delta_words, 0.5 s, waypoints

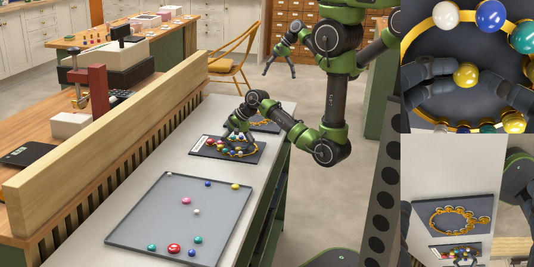R 391 616 2105, -8 97 -25, 95 0 -32, 126, tips 0 -75 146, 12 74 147, -12 74 147. L 151 778 1578, 2 100 -1, -97 2 26, 20, tips 0 20 130, 12 -18 131, -12 -18 131. Base. Camera 1608, 0 41 91, 100 0 0

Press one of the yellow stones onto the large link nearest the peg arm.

R right 0 L down 6 tipaway 0 close 16t500497499i500503499m500503498 B500500500
